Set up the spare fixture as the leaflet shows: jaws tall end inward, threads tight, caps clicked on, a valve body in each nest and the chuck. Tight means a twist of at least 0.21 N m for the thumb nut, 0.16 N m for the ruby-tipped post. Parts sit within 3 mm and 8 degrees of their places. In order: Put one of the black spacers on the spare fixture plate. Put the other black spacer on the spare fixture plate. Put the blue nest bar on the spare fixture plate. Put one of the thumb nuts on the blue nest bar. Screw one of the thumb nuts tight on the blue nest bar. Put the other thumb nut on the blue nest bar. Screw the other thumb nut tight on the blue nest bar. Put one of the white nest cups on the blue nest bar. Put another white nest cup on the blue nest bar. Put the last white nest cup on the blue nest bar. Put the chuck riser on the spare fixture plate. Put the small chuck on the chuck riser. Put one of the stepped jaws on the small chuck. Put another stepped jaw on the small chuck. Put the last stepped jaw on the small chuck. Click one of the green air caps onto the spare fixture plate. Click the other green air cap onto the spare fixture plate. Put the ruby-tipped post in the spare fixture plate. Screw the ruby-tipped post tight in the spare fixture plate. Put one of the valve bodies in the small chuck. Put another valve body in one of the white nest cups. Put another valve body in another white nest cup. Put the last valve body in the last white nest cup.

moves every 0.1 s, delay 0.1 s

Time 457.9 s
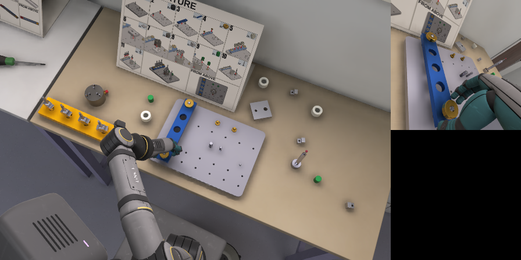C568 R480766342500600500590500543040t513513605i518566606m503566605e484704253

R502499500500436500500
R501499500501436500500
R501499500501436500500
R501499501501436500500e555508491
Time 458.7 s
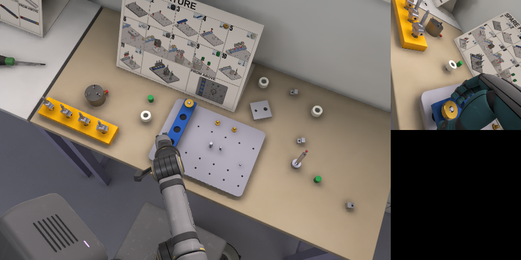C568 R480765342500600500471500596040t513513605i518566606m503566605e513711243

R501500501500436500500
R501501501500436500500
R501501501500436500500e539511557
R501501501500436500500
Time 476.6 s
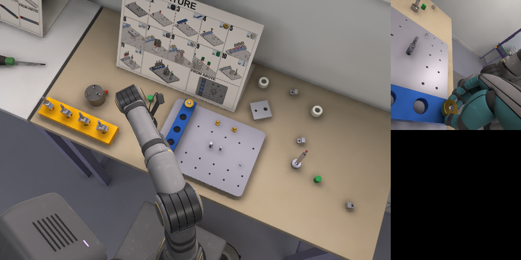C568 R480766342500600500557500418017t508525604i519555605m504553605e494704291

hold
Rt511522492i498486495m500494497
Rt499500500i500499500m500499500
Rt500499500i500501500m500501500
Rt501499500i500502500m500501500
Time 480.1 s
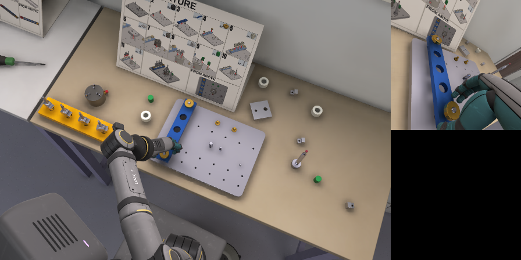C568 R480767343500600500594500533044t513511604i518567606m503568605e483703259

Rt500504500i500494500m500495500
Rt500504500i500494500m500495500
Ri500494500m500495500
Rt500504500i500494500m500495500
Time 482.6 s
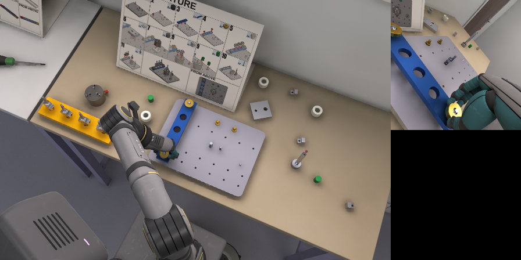C568 R481767344500600501596500470016t503524603i519549605m502557606e489702280

Rt520538479
hold
R499499496500502501500t508535479i498478488m503478490
Rt498519488i498479488m502483493
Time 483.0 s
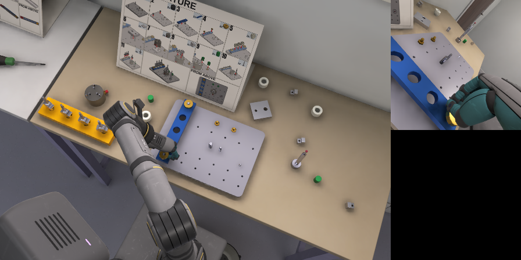C568 R482767343500600500594499465000t521542597i517543602m502553605e490702282

hold
R497499499t497515492i498481491m505486495
R501499502t496510496i498485494m504488496
R504500504t495504499i499489496m502490496
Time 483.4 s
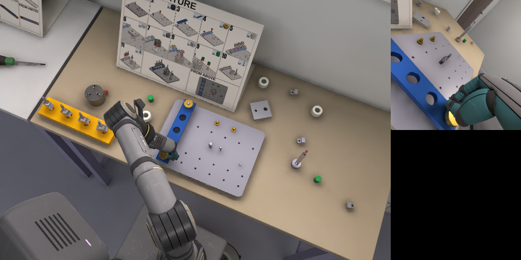C568 R482767343500600500593500464000t521541599i518542604m503552606e490702281

R506500506t494501501i499493497m500491497
R506498506t494499501i498495498m500493498
R504494505t495499501m501493498
R502489502t496498501i498495499
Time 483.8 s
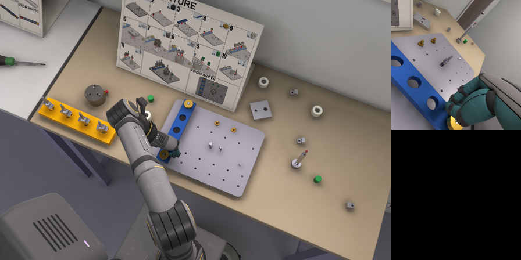C568 R484766345500600500593500464000t517539601i518542605m503547605e490702282

R501485501t497498501m500497499
R500486500t498498501
R500490500
Ri500497499
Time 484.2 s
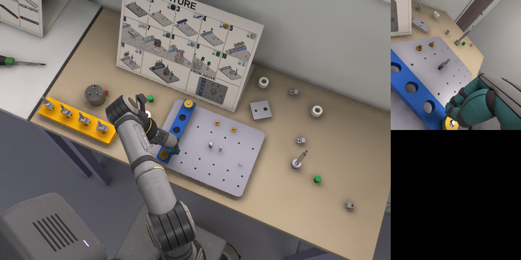C568 R484762345500600500593500464000t514536602i517541605m503544604e490702281

R501498500t498496502i501501500m500500501
Rt498499502m500497501
hold
R500500499t500497500i500506500m500505500
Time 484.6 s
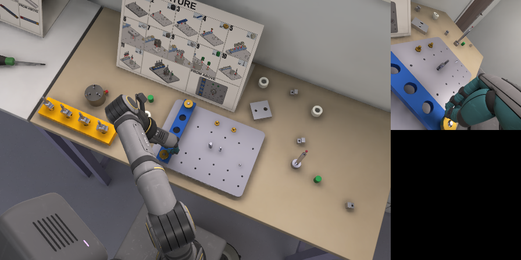C568 R484761345500600500593500464000t512533604i518542605m503542605e490702281

R491499492t500491500i500513500m500512500
R482498486t500485500i500517500m500514500
R483498486t500482500i500519500m500516500
R490499491t500484500i500516500m500516500
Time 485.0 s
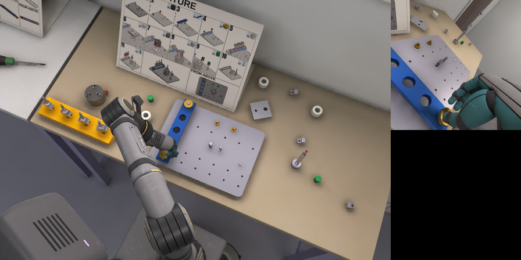C568 R480761342500600500593500464019t512523604i518555605m503554605e489702280

hold
R500500499
hold
hold
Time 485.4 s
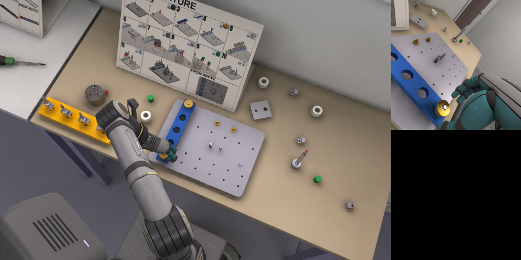C568 R479761341500600500593500464045t512510604i518568605m503568605e489702279

R501499500500497500500
R502500501500494500500
R503500501500489500500
R503500501500486500500
R503500501500482500500
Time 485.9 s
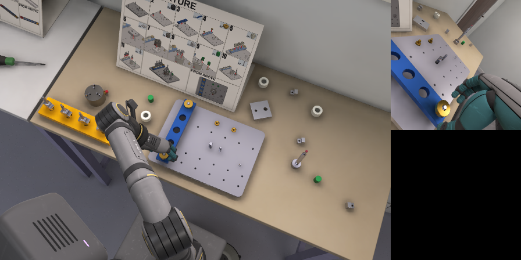C568 R479761341500600500595500469045t512510604i518568605m503568605e488701277

R503501500500480500500
R503501500500479500500
R503501500500479500500
R503502501500479500500
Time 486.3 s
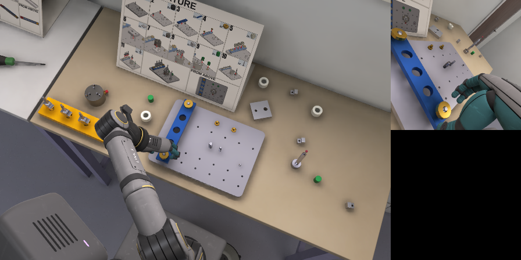C568 R479762341500600500599500490045t512510604i518568605m503568605e486701271

R503503501500478500500
R503505501500478500500
R503507500500478500500
R502508501500480500500
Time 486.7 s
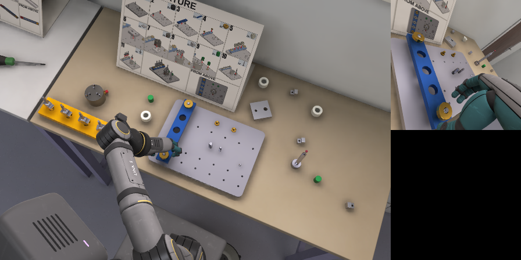C568 R480763341500600500599500514045t512510604i518568605m503568605e484702263

R501509500500482500500
R501508500500485500500
R501506500500488500500
R501504500
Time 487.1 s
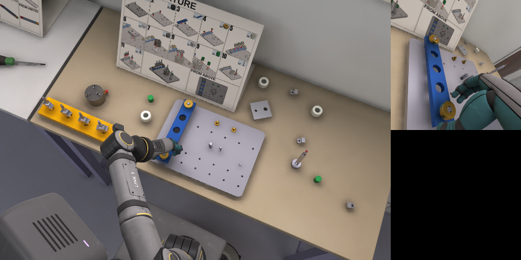C568 R480766341500600500593500537045t512510604i518568605m503568605e483703256

hold
R501501500500499501500
hold
hold
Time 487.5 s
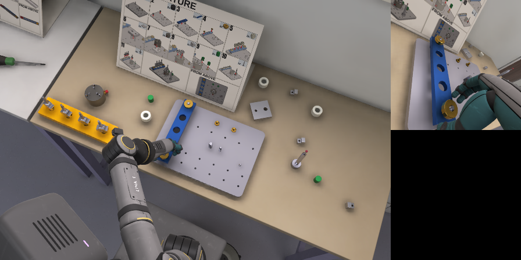C568 R480766341500600500591500541045t512510604i518568605m503568605e483703255

hold
R501499501t500506500i500495500m500495500
hold
R500499502i500495500m500495500
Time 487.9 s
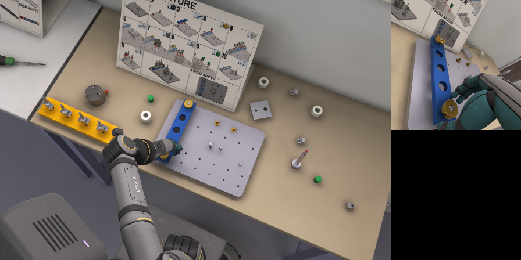C568 R480766341500600500591500541041t512512604i518566605m503566605e483704255

Rt500504500i500496500m500495500
Rt500504500i500496500m500495500
R501500500t500504500i500496500m500495500
Rt500504500i500496500m500495500
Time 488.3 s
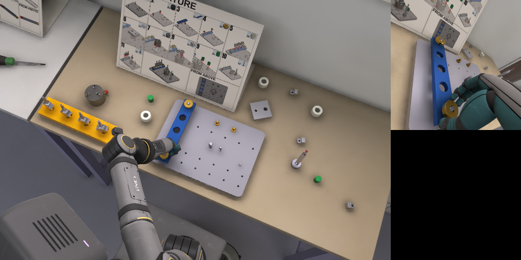C568 R480766342500600500591500541030t513518604i518561605m503560605e483703256

Rt500504500i500496500m500495500
Rt500504500i500496500m500495500
Rt500499500i500499500m501500500
Rt501514496i499492498m501495498
Rt503530489i499483494m501490496
R501500500500503500500t505539480i499475489m500486493
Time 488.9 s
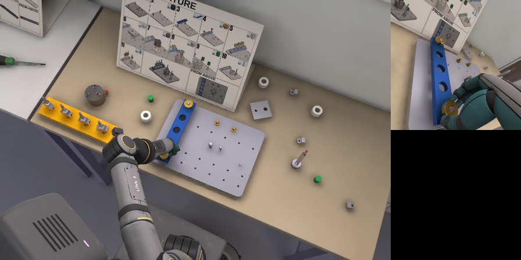C568 R480766341500600500591500541020t513523604i518556605m504555605e483703255

R501499500500509500500
R502499500500515500500t503532485i499478491m500486494
R502499500500520500500t502530486i500479492m501487495
R502499499500523500500t504534483i501477490m501485494
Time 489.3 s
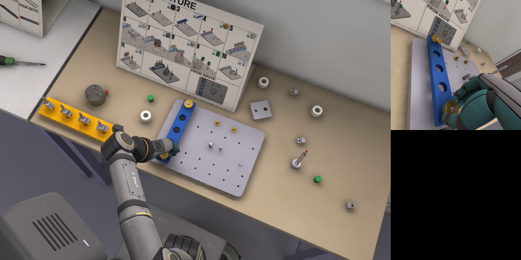C568 R480766342500600500595500532019t513524604i515556605m502555605e483703258

R502499498500525500500t505537480i501475489m501484493
R502500499500525500500
R502500499500525500500t507537480
R502499499500523500500
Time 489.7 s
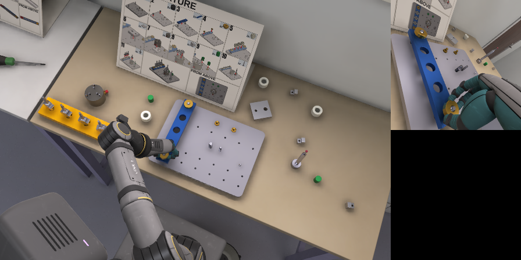C568 R480766342500600500600500506017t509525604i521554605m501554605e484702266

R502499499500520500500
R502499499500515500500
Rt513537480m503484493
R501499498500505500500
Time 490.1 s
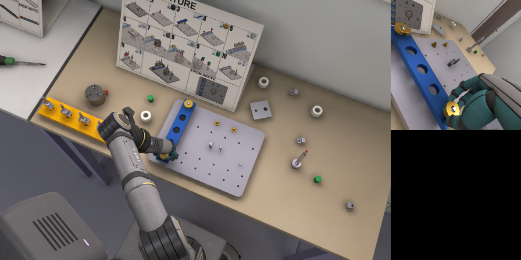C568 R480766342500600501599500486016t505525603i521552604m501555605e487701273

hold
Rt515537480
hold
Rt513529488i495482492m500487495
Rt504511497i498494498m500495498
Rt499500500i501500500m500501500
R501500498t500499500i501501500
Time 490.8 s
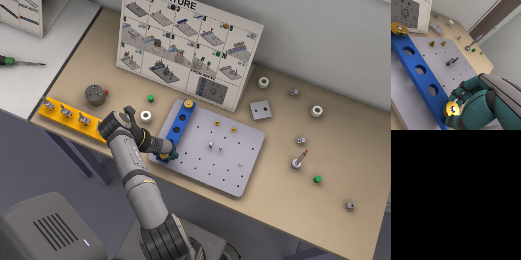C568 R480766342500600501599500484018t506524603i520553605m503556605e487701274

Rt500498500i500501500m500502500
Ri500502500m500502500
Rt502494500i500505500m500505500
Rt505489500i500512500m500510500
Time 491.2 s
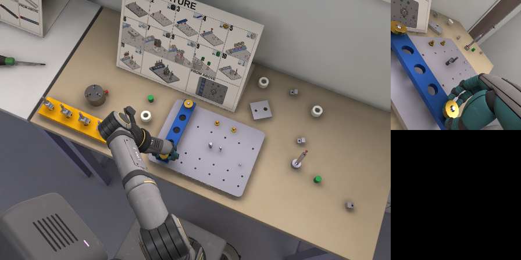C568 R480766342500600501599500483023t505522604i522556605m504558606e487701274

Rt505488501i497514500m500510500
Rt504492501i497508501m500506500
Rt503497500i496503500
hold
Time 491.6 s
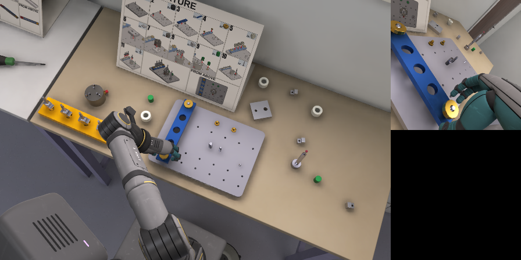C568 R480766341500600501599500483045t510510604i520569605m504568606e487701274

hold
Rt501500500
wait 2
R501496500
R501492500
R501485500
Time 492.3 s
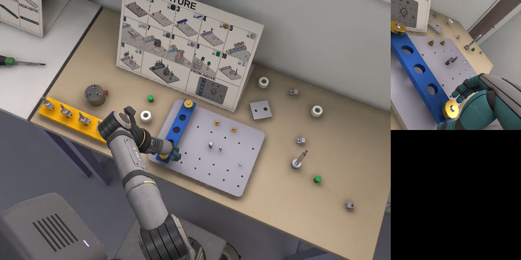C568 R480766341500600501599500483046t513510604i518569605m504568606e487701274

R501480501
R500475504
R497473509
R492480520
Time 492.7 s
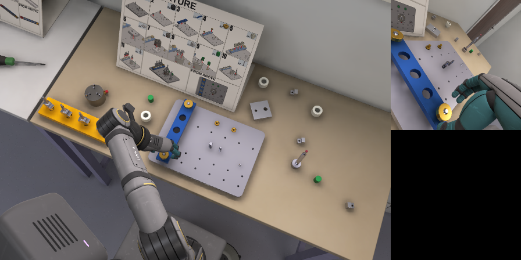C568 R480761342500600501599500483046t513510604i518569605m504568606e487701273

R487489532
R483498542
R481502547
R480505548
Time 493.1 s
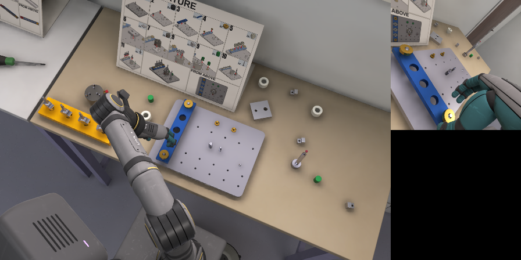C568 R476755350500600500599500483046t513510604i518569605m504568606e490703284

R480507548
R481507546
R482508544e479528542
R485513536
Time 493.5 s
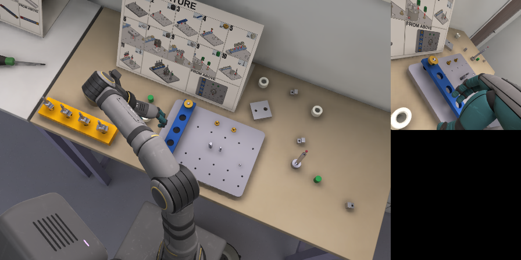C568 R469757367500600500598500483046t513510604i518569605m504568606e489713308

R488520527
R493524515
R497523507
R499519502
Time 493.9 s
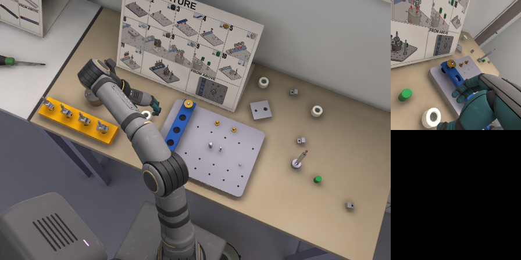C568 R465763376500600500598500483046t513510604i518569605m504568606e485718314

R500515500
hold
hold
hold
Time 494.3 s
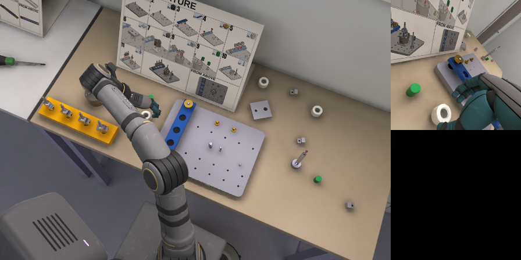C568 R465769376500600500599500483046t513510604i518569605m504568606e485719315

hold
R502503499
R502507499499500500500
R502510499
R501512500499501500500
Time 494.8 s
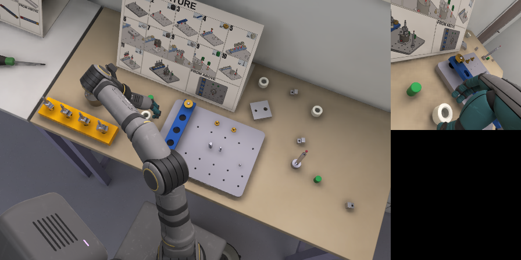C568 R465769376500600500599500483046t513510604i518569605m504568606e486718315

R501511500
R501510500
R501507500
R501505500
